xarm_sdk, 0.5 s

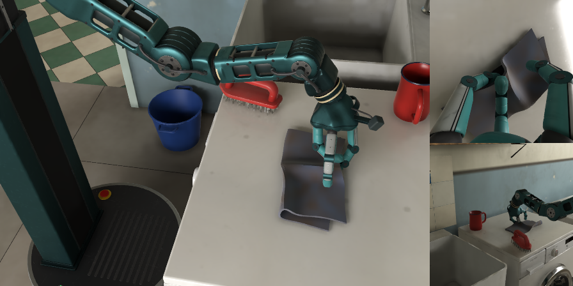R 698 -127 23, 3 -42 -91, -90 -41 16, 41, tips 0 -10 149, 50 29 152, 17 -10 117. Camera 672 -850 807, -20 68 -70, 97 22 -7
arm.set_servo_cartesian([698.3, -126.6, 23.1, 170.0, -23.2, -61.6])
arm.set_gripper_position(238)
arm.move_thumb(0.0, -9.5, 148.9)
arm.move_index(50.3, 29.1, 152.4)
arm.move_middle(16.7, -9.6, 116.8)

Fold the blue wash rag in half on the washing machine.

arm.set_servo_cartesian([692.9, -159.0, 22.1, 170.6, -23.7, -61.8])
arm.set_gripper_position(227)
arm.move_thumb(0.0, -7.1, 145.4)
arm.move_index(50.1, 28.9, 152.4)
arm.move_middle(16.7, -10.0, 117.0)
